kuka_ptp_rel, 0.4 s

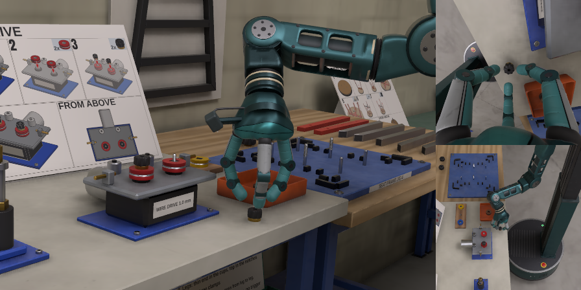R joints -33 4 91 40 -102 82, 297 226 43, 0 1 -100, 73 -68 0, 36, tips 0 -26 152, 23 13 152, -23 13 152. Torso joints 842. Camera -408 1066 356, 67 -71 -21, -72 -70 6

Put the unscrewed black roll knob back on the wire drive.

PTP_REL {A1 -0.22, A2 0.14, A3 -1.82, A4 -0.19, A5 1.42, A6 -0.91}
GRIP(36.4)
